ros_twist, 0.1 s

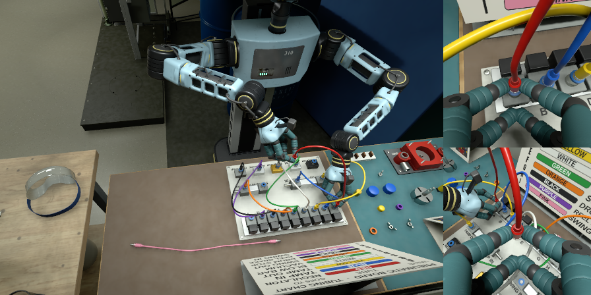R 545 -88 1133, 51 50 -70, 70 -71 0, 5, tips 19 -10 130, 19 11 130, -19 5 130, -19 -4 130. L 627 108 922, 64 -15 -75, -22 -98 1, 5, tips 19 8 128, 19 -13 130, -19 -5 130, -19 4 130. Base. Camera 932 -371 1786, -56 11 -82, 16 99 3

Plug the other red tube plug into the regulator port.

right_twist: {linear: {x: 0.007, y: 0.000, z: -0.003}, angular: {x: 0.00, y: 0.00, z: 0.00}}
right_gripper: {position: 0.000}
right_thumb: {thumb_x: 0.000, thumb_y: 0.000, thumb_z: 0.000}
right_index: {index_x: 0.000, index_y: 0.000, index_z: 0.000}
right_middle: {middle_x: 0.000, middle_y: 0.000, middle_z: 0.000}
right_ring: {ring_x: 0.000, ring_y: 0.000, ring_z: 0.000}
left_twist: {linear: {x: 0.006, y: 0.000, z: -0.004}, angular: {x: 0.00, y: 0.00, z: 0.00}}
left_gripper: {position: 0.000}
left_thumb: {thumb_x: 0.000, thumb_y: 0.000, thumb_z: 0.000}
left_index: {index_x: 0.000, index_y: 0.000, index_z: 0.000}
left_middle: {middle_x: 0.000, middle_y: 0.000, middle_z: 0.000}
left_ring: {ring_x: 0.000, ring_y: 0.000, ring_z: 0.000}
cmd_vel: {linear: {x: 0.000, y: 0.000}, angular: {z: 0.00}}
